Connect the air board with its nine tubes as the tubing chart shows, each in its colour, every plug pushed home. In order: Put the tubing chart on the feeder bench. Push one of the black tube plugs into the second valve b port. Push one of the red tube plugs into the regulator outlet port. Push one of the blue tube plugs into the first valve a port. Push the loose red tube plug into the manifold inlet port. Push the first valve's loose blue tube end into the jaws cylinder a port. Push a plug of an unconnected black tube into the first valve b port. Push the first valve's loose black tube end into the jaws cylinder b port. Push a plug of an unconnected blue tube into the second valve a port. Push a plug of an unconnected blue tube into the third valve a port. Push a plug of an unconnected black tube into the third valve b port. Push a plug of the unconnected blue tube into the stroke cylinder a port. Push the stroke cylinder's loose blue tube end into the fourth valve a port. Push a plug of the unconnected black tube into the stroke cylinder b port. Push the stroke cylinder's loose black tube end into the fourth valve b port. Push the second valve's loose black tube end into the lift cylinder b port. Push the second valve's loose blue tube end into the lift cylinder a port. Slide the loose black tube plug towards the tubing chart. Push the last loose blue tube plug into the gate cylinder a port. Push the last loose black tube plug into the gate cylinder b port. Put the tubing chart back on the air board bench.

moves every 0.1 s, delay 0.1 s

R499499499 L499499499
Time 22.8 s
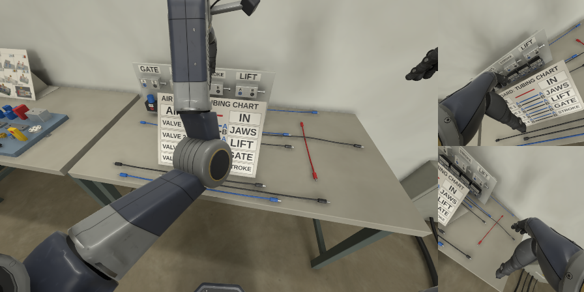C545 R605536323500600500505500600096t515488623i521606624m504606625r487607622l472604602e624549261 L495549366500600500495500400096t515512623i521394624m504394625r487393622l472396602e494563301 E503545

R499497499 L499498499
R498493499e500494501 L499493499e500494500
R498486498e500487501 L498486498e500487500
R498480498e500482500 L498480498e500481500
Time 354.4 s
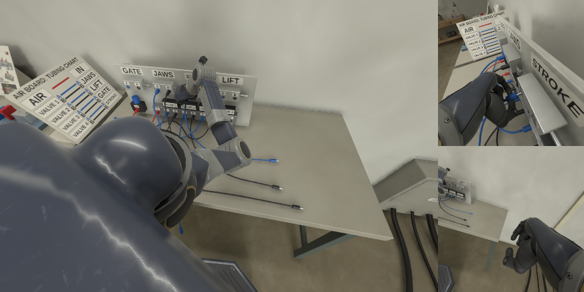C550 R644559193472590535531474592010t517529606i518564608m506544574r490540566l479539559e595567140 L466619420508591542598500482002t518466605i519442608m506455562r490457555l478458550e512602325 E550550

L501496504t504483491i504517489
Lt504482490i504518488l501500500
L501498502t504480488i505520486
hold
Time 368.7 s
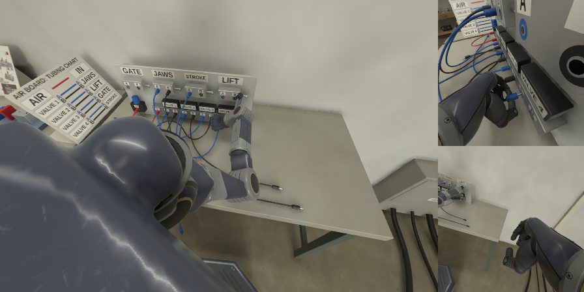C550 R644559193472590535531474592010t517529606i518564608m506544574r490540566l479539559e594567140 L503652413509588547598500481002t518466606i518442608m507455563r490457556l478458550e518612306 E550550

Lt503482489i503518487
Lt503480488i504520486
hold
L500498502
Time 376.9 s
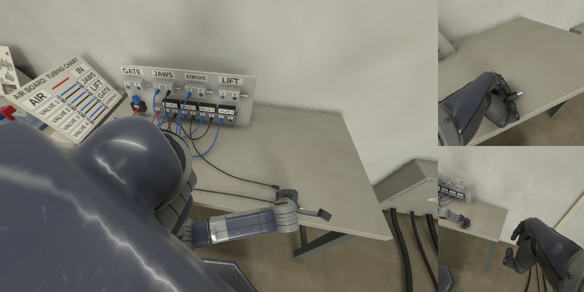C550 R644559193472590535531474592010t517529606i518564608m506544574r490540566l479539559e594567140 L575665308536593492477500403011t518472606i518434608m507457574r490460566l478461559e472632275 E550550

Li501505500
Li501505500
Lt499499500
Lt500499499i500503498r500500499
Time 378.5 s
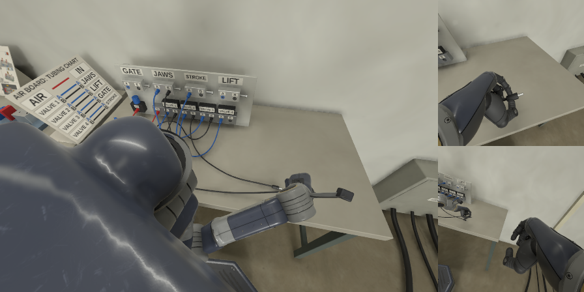C550 R644559193472590535531474592010t517529606i518564608m506544574r490540566l479539559e594567140 L578633309550586493485501401001t518466606i519442608m507457565r491459558l479460553e483631270 E550550

L505447501499497494500t501489495i502511494r499499499l500499499
L505447501500498493500t501491496i502510495m500499499l500499499
L505447500500499493500r500499499
L505447500499499493500r500498499
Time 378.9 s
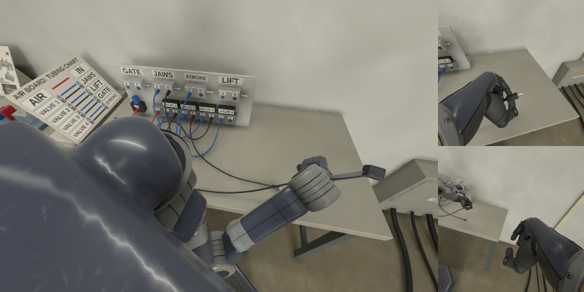C550 R644559193472590535531474592010t517529606i518564608m506544574r490540566l479539559e594567140 L582609309558581494490501401002t518466606i518442608m507456563r490458556l478459551e501627264 E550550

L505447500499498493500e544474488
L505447500500498493500e542471489
L505447499500499493500
L505449501500499493500
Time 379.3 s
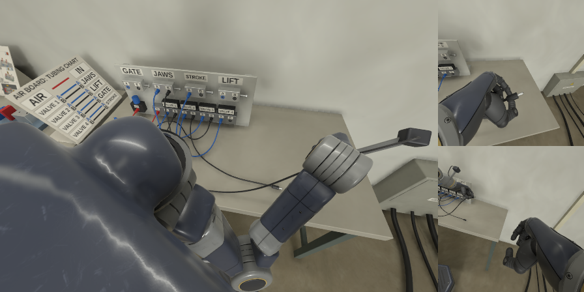C550 R644559193472590535531474592010t517529606i518564608m506544574r490540566l479539559e594567140 L585585309566575495492501400002t518466606i518442608m507455563r490457556l478458551e520616259 E550550

L506450502500498492500
L507451504500497491500
L508450506500497490500
L509450507501496488500
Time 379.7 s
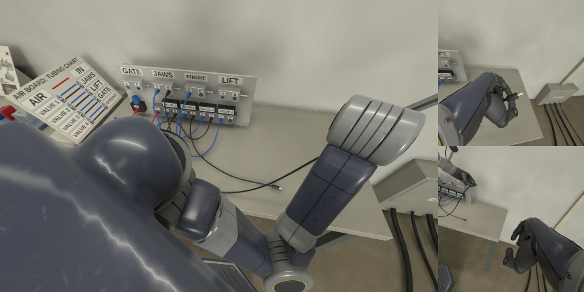C550 R644559193472590535531474592010t517529606i518564608m506544574r490540566l479539559e594567140 L588562310575566497495501400002t518466606i518442608m507455563r490457556l478458551e535601258 E550550

L511450509501494487500
L513452512501493486500
L514454515502493485500
L514457516503492484500t502489495i503512493
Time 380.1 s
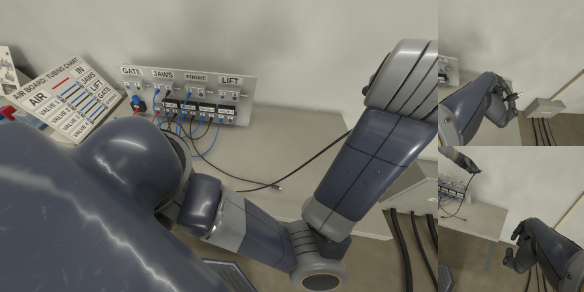C550 R644559193472590535531474592010t517529606i518564608m506544574r490540566l479539559e594567140 L595540314586551505504502400002t518466606i518442608m507455563r490457556l478458551e543588260 E550550

L515460516503491483500t502487493i503514491
L514463516503491483500t502484492i501516489
L513464517503491484500t503482490i498517488
L510466519503490484500t504480488i502519486
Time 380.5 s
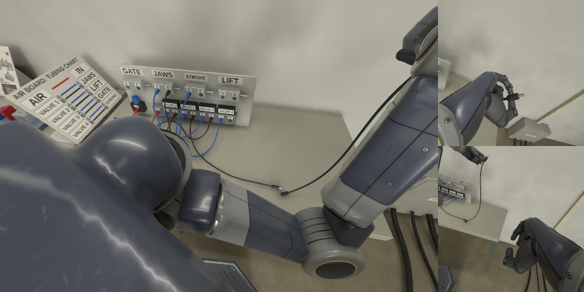C550 R644559193472590535531474592010t517529606i518564608m506544574r490540566l479539559e594567140 L602523321593532516516504401002t517466606i523443608m507455563r490457556l478458551e546582263 E550550

L504470522502489485500t504479487i503520486
L494479528502487487500
L484488533502485489500t503481489i504518488e501501512
L473502534500486494500t503483491i503516490
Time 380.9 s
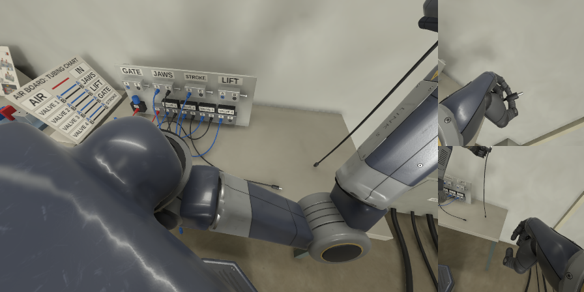C550 R644559193472590535531474592010t517529606i518564608m506544574r490540566l479539559e594567140 L605507333593507535535502406001t518465605i519443607m507455563r490457556l478458551e548578269 E550550

L464513532499487499500t503486492i503515491
L460520530499488501500t502490495i502511494m500499499
L460523528498489503500t501491496i502509495
L461524528497489503500
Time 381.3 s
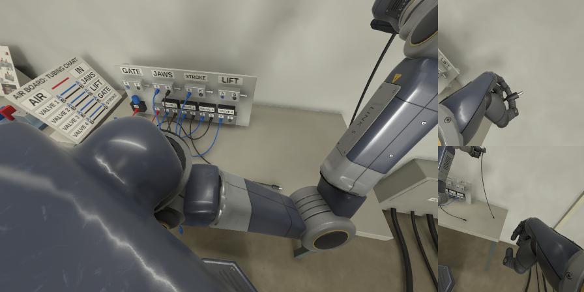C550 R644559193472590535531474592010t517529606i518564608m506544574r490540566l479539559e594567140 L591512348584503554554500416002t519466605i518443607m507455562r490457556l478458551e547583274 E550550

L461523528496488503500m500500501
L460522528496488504500t501491496m500501501
L460521527496488504500t501490495i501511493
L460522527495487503500t501491496i501510494
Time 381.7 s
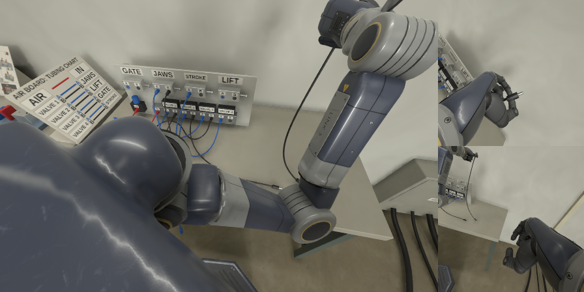C550 R644559193472590535531474592010t517529606i518564608m506544574r490540566l479539559e594567140 L573522361573511567567499426003t519466606i519442608m507454562r490457556l478458551e544590279 E550550

L461523526495486503500e495507508
L461523526495486503500
L460521526495486503500t501490495i502511494
L459521526494486503500t501491496i502510495
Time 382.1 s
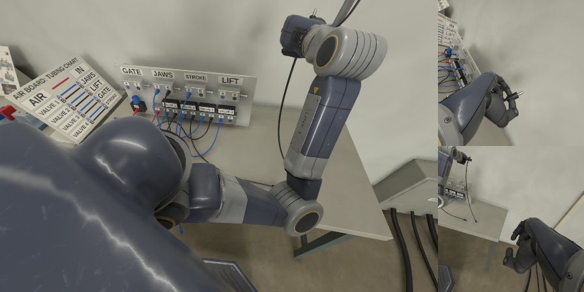C550 R644559193472590535531474592010t517529606i518564608m506544574r490540566l479539559e594567140 L556533373557519579581498442002t519466606i518442607m507455563r490457556l478458551e542594283 E550550

L459522525494485503500
L460523524493486504500
L461524523492488504500
L462526521492489503500
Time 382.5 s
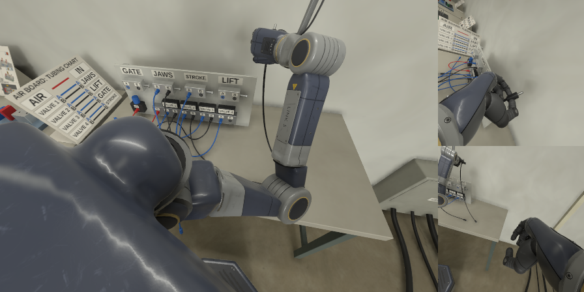C550 R644559193472590535531474592010t517529606i518564608m506544574r490540566l479539559e594567140 L540542384540528587591498459002t519466606i518442608m507455563r490457556l478458551e539596290 E550550

L465527518492491503500
L478517511494495502500
hold
hold
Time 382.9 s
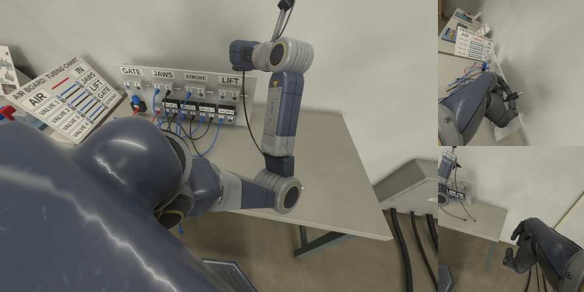C550 R644559193472590535531474592010t517529606i518564608m506544574r490540566l479539559e594567140 L524554392525540588596499473002t519466606i519442608m507455563r490457556l478458551e537598295 E550550

L499499499
hold
hold
hold
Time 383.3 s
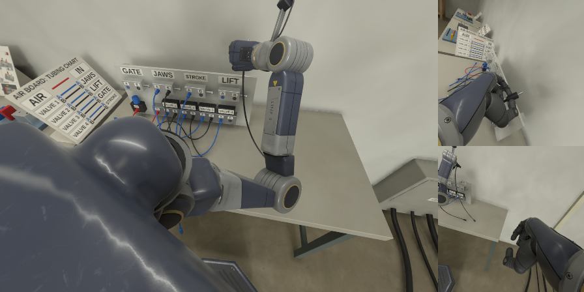C550 R644559193472590535531474592010t517529606i518564608m506544574r490540566l479539559e594567140 L524554393525541588596498473002t519466606i519442608m507455563r490457556l478458551e537597295 E550550

L497499501
hold
hold
hold
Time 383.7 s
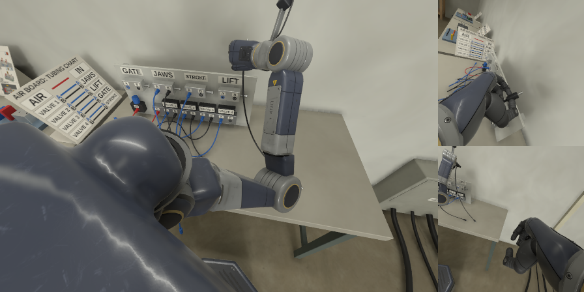C550 R644559193472590535531474592010t517529606i518564608m506544574r490540566l479539559e594567140 L524554393525541588596498473002t519466606i519442608m507455563r490457556l478458551e537597296 E550550

hold
L484516507495497502500e498502502
L469531513490495503500e495505506
L463537514488496503500i502510494e493506509
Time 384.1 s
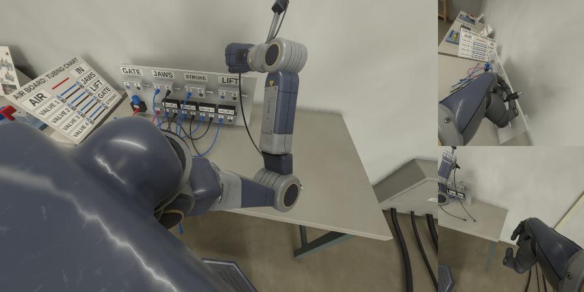C550 R644559193472590535531474592010t517529606i518564608m506544574r490540566l479539559e594567140 L521557394523544587597499475002t519466606i519442608m507455563r490457556l478458551e537598296 E550550

L462538512487497503500
L464538510487498503500
L467539508486499503500t501490495i502511494
L467540507485499503500
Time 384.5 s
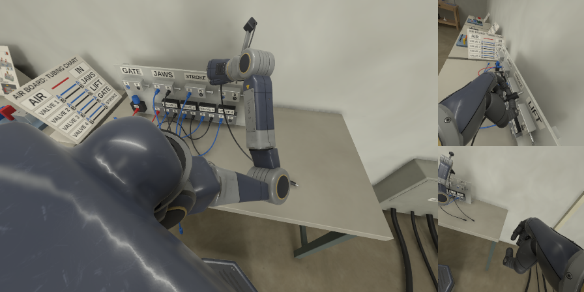C550 R644559193472590535531474592010t517529606i518564608m506544574r490540566l479539559e594567140 L503577399516563576598499480002t519466606i519442608m507455563r490457556l478458551e533600300 E550550

L467541507485499503500
L467542507486500503500t501491496i502510495
L467543507486500503500
L469542508485500502500
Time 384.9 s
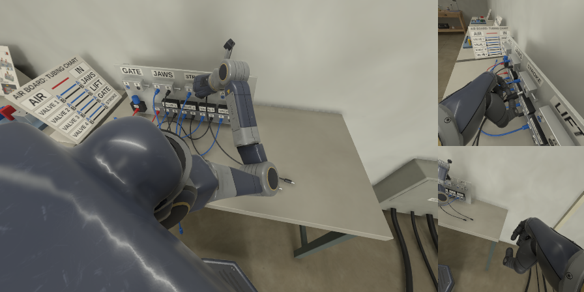C550 R644559193472590535531474592010t517529606i518564608m506544574r490540566l479539559e594567140 L491594402512577562598500481002t519466606i518442608m507455563r490457556l478458551e528603305 E550550

L471540509486500502500t500490495i502511493e491499514
L477535514489500502500t501487494i503513492
L485528519492500502500t501485492i503515490
L493518521t502483490i504516489
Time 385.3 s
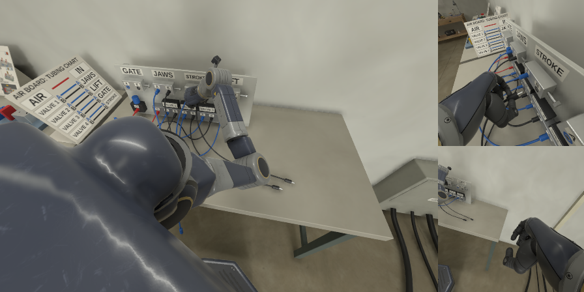C550 R644559193472590535531474592010t517529606i518564608m506544574r490540566l479539559e594567140 L478614407509590543598499481002t518466606i518443607m507455563r490457556l478458551e523603312 E550550

L500510520t502481489i504518488
L501504512t502482490
Lt501487494i503514492m500499499
Lt501491496i502510495
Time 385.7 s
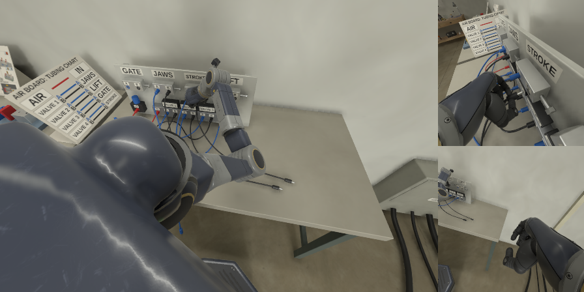C550 R644559193472590535531474592010t517529606i518564608m506544574r490540566l479539559e594567140 L478618413508591542598500481002t519465605i519443607m507455563r490457556l478458551e521602317 E550550

Li502509495
hold
Li502510494m500501501
hold
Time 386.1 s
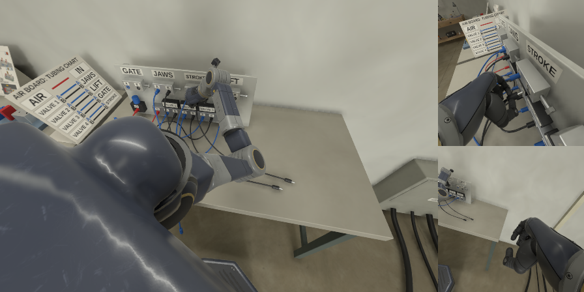C550 R644559193472590535531474592010t517529606i518564608m506544574r490540566l479539559e594567140 L478618414508590542598500481003t519466606i519442608m507454562r490457556l478458551e521602317 E550550

L500500499
hold
hold
hold
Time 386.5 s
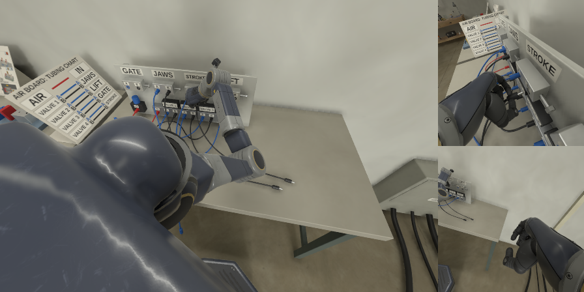C550 R644559193472590535531474592010t517529606i518564608m506544574r490540566l479539559e594567140 L478618413508590542598500481002t519466606i520442608m507455563r490457556l478458551e521602317 E550550

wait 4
L499500501
L499502504
L499504506
L499503506
L499501504
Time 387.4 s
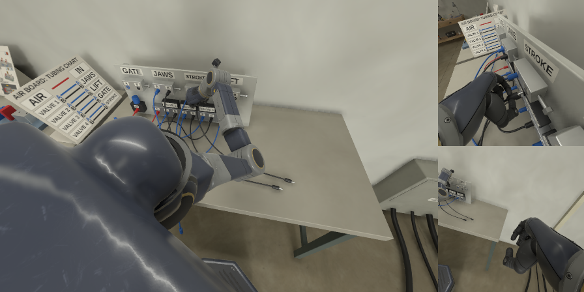C550 R644559193472590535531474592010t517529606i518564608m506544574r490540566l479539559e594567140 L478619415508590542598500481002t519466606i520442608m507455563r490457556l478458551e520602317 E550550

L499500503
L499500503
L500499503
L500499503
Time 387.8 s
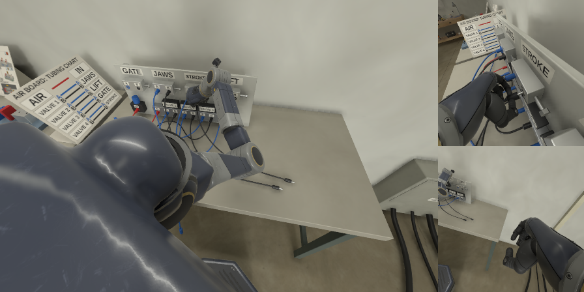C550 R644559193472590535531474592010t517529606i518564608m506544574r490540566l479539559e594567140 L479619417508590542598500481002t518466606i520442608m507455563r490457556l478458551e520601319 E550550

L500498503
L501496503t502489495i501512493
L501496503t503487493i502514491
L501496504t503484492i503516490
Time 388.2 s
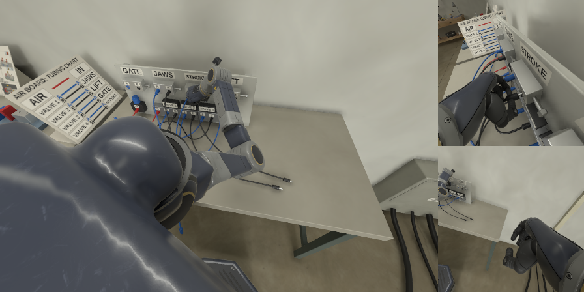C550 R644559193472590535531474592010t517529606i518564608m506544574r490540566l479539559e594567140 L479618418508590542598500481002t518466606i519442608m507455563r490457556l478458551e520600320 E550550

L501497503t503482490i504517488
Lt503480489i504519487
Lt503479488i504520486
L500499501500500500500
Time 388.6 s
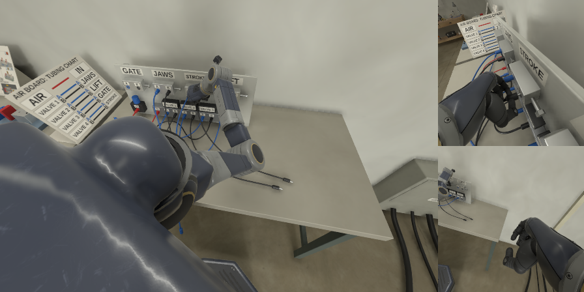C550 R644559193472590535531474592010t517529606i518564608m506544574r490540566l479539559e594567140 L480618418508590542598500481001t518465606i519442607m507455563r490457556l478458551e520599320 E550550

Li504520486
hold
hold
L500498502500498500500
L500497504500497500500
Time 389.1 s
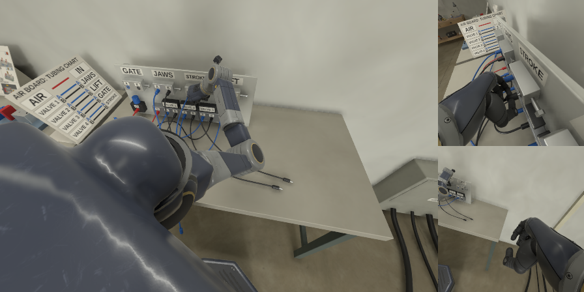C550 R644559193472590535531474592010t517529606i518564608m506544574r490540566l479539559e594567140 L480618418508591542598500482001t518465606i519442607m507455563r490457556l478458551e520599320 E550550

L501497507
L501497508
L501497509501500500500
L502497509
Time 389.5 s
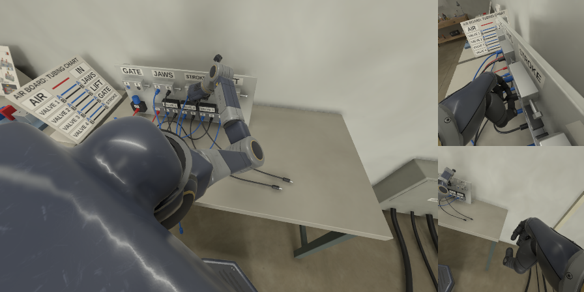C550 R644559193472590535531474592010t517529606i518564608m506544574r490540566l479539559e594567140 L480617420507591541599500485001t517465606i519442607m507455563r490457556l478458551e520598322 E550550

L501497509
L501498509
L501499509
L502499508
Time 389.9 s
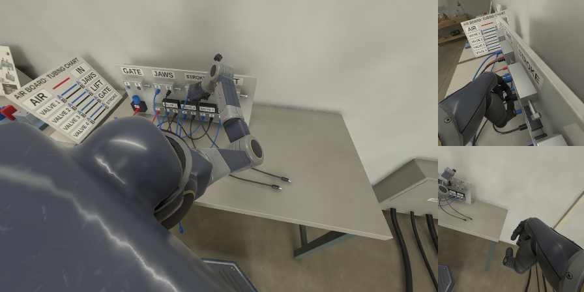C550 R645559193472589535531474592010t517529606i518564608m506544574r490540566l479539559e595567141 L480617421506591542599500485001t515465606i519442608m507455563r490457556l478458551e519597324 E550550

L503498507
L503497507
L502497507
L501497506
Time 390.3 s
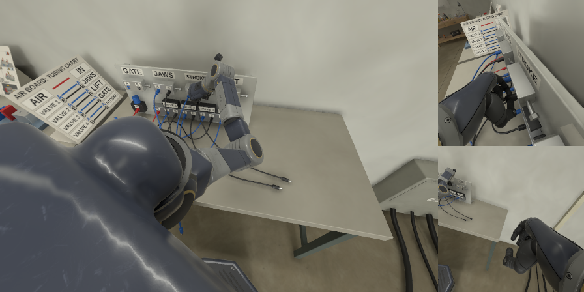C550 R645559193472590535531474592010t517529606i518564608m506544574r490540566l479539559e595567141 L480617422506591541599500485001t515465606i519442608m507455563r490457556l478458551e520597324 E550550

L500499502
L498501498
L498501498t505480487
hold
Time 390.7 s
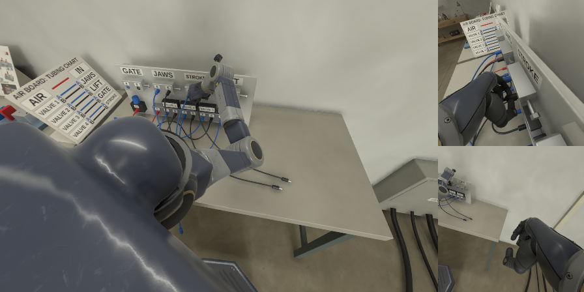C550 R645559193472590535531474592010t517529606i518564608m506544574r490540566l479539559e595567140 L480617420506590542599500485001t517465606i519442607m507455563r490457556l478458551e519598322 E550550

hold
Lt502489494i502511494
Lt500500501i500501500
Lt500502500i500499500
Lt500503501i499498500
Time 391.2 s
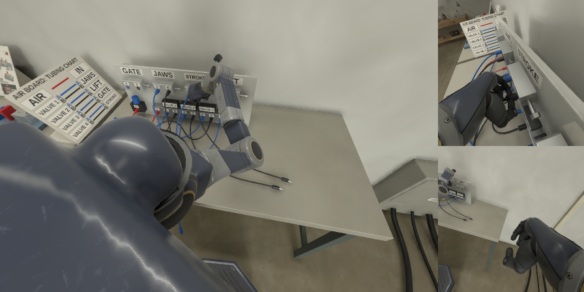C550 R644559192472590535531474592010t517529606i518564608m506544574r490540566l479539559e594567140 L480617420506590542599500485002t517466606i519442608m507455563r490457556l478458551e519598322 E550550

Lt500504500i500497499
Lt500503499i500497499
Lt500503499i500497500
Lt500500499i499497500m500501505r500501502l500501501
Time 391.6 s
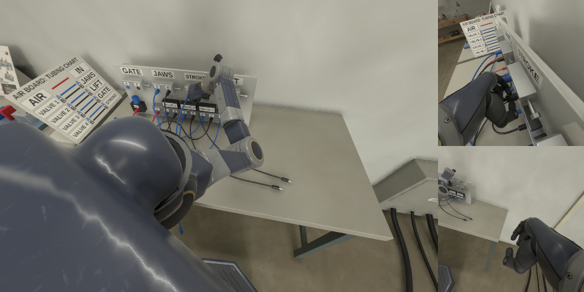C550 R644559192472590535531474592010t517529606i518564608m506544574r490540566l479539559e594567140 L480617420506591542599500485008t517470606i519439607m507455563r490457556l478458551e519598322 E550550

Lt501500500m500502507r500502506l501502505
Lm500502508r500502504l500502504
L498494497t501500501m500500506r500501507
L497483492m500499504r500501505l501502503
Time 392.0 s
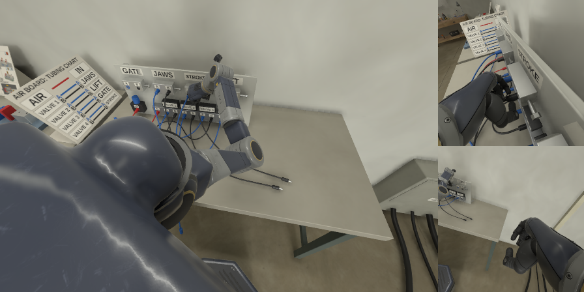C550 R644559193472590535531474592010t517529606i518564608m506544574r490540566l479539559e594567140 L480617420506591542599500485009t517470606i518436607m507457569r490459560l478460554e519598322 E550550

L502476485500502500500m500499503r500501505
L511477477500507500500r500500502l501501503e514499487
L520486472499512500500r500500501
L527497470499515500500
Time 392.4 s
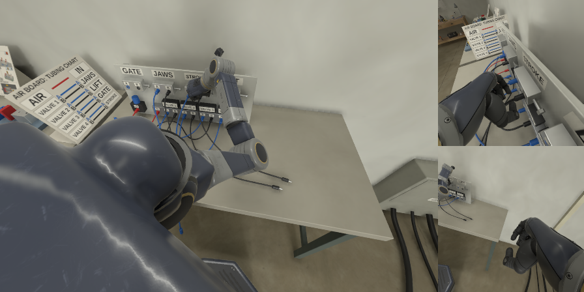C550 R644559192472590535531474592010t517529606i518564608m506544574r490540566l479539559e594567140 L482609413509590542598500480010t518471606i518435607m507456574r490460565l479462557e524597318 E550550

L531503470499517501500l500499501
L531505471499518501500
L531506472500518500500
L531507472500518500500l500500501
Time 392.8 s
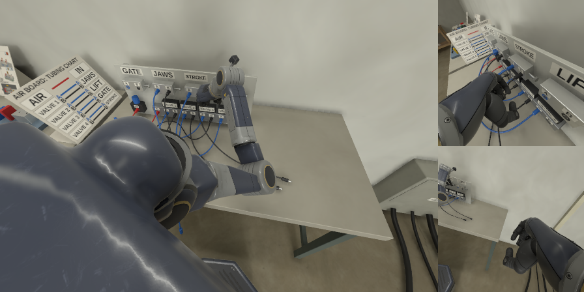C550 R644559193472590535531474592010t517529606i518564608m506544574r490540566l479539559e594567140 L496609400518591538590501455010t518470607i518435607m507456574r490460566l479461559e527605305 E550550

L532507473499518500500
L533507473499518500500e497512472
L532506473499518500500
L531506472499518501500
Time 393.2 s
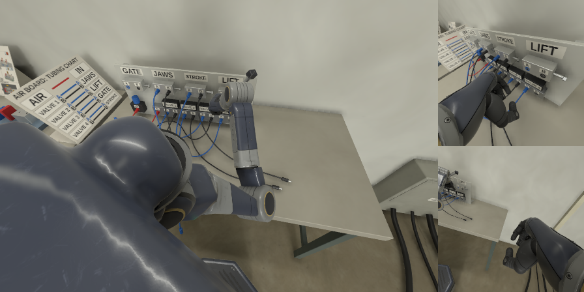C550 R644559193472590535531474592010t517529606i518564608m506544574r490540566l479539559e594567140 L511612387527591531574502432010t518470607i518435607m507456574r490460566l479461560e525612291 E550550

L531506472499518501500
L532505472499518500500
L532505472499518500500
L533505472499518500500
